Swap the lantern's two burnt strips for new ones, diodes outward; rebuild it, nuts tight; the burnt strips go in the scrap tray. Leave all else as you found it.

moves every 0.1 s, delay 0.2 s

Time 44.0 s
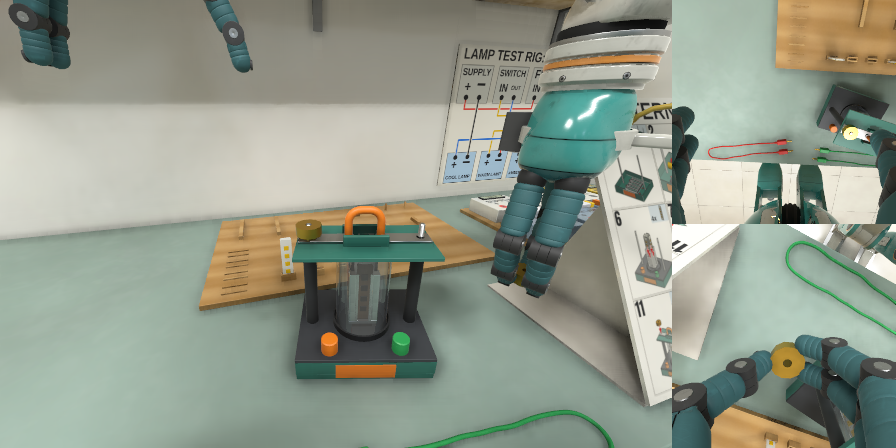C524 R541536304500600500428500431015t500484645i512516646m488516646e606445286 L455489319500600500596500528126t500575645i512426647m488426647e411447262 E484524

R502524499
R501523500500499500500
R501523500e494508507
R501524500
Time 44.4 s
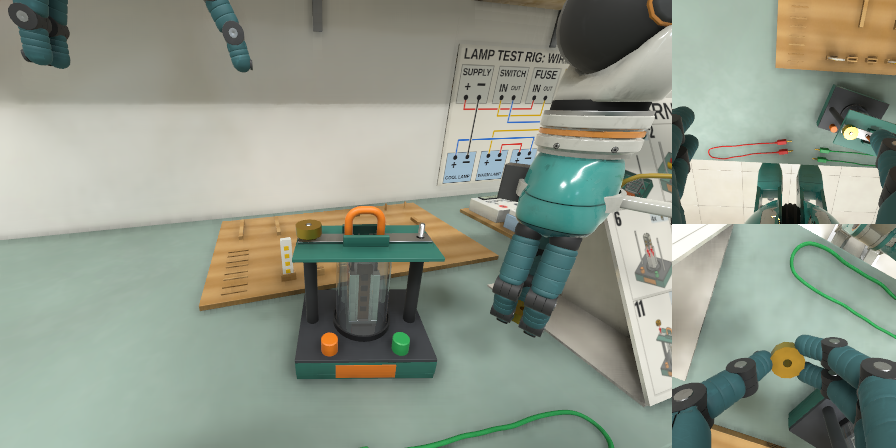C524 R542546303500600500429500430015t500484645i512516646m488516646e605450288 L455489319500600500596500528126t500575645i512426647m488426647e411447262 E484524

R500523500
R500521500
R500519501
R500512500
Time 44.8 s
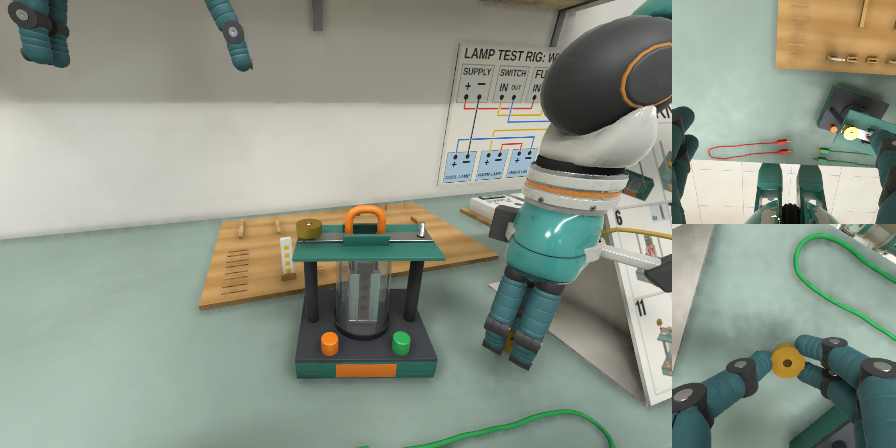C524 R542556303500600500429500430015t500484645i512516646m488516646e603454291 L456489319500600500596500528126t500575645i512426647m488426647e411447262 E484524

Rt500505498i500495498m500496499
Rt500502500i500498500m500499500
Rt500499500i500501500m500501500
Rt500498500i500502500m500502500
